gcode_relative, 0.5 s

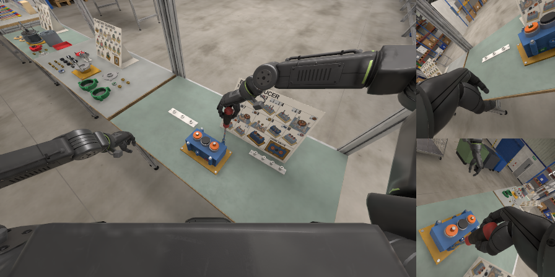R 507 -78 1146, 0 -2 -100, 28 96 -2, 26, tips 12 20 104, 21 59 105, 5 58 104, -8 33 51, -18 33 47. L 420 323 1043, 0 0 -100, -99 17 0, 10, tips 13 -24 105, 13 -56 106, 5 -37 62, -9 -34 55, -18 -33 50. Base. Head 0 56. Camera 124 0 1551, 56 0 -83, 0 -100 0

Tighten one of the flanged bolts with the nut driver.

T1 G91 G1 X-1.0 Y1.3 Z-1.8 A-0.5 B0.4 C-30.9 S11.0
T1 M100 (ring) 0.1 -0.2 -2.3
T1 M100 (little) -0.2 1.1 -1.8
T2 G91 G1 X0.3 Y1.1 Z-0.5 A0.0 B0.0 C0.0 S9.6
